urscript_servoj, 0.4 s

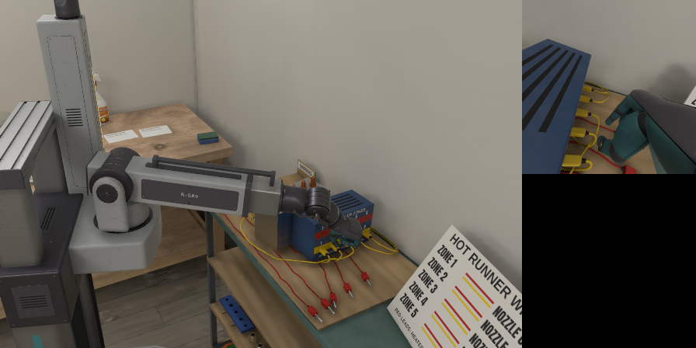R joints 12 84 61 24 -52 -19, 685 -41 955, -1 24 -97, 100 3 0, 8, tips 15 28 122, 15 67 123, 7 36 86, -8 31 78, -18 32 71. Torso joints 704. Base. Camera 249 -1257 1884, 13 87 -48, 99 -14 1
servoj([0.2015, 1.4635, 0.061, 0.4265, -0.9041, -0.3244])
rq_move(232)
set_thumb([0.015, 0.028, 0.122])
set_index([0.015, 0.067, 0.123])
set_middle([0.007, 0.036, 0.086])
set_ring([-0.008, 0.031, 0.078])
set_little([-0.018, 0.032, 0.071])
set_torso([0.704])
set_base([0.000, 0.000, 0.0000])

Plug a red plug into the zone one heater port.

servoj([0.1734, 1.4682, 0.048, 0.1863, -0.8046, 0.0853])
set_thumb([0.016, 0.028, 0.122])
set_little([-0.017, 0.033, 0.071])
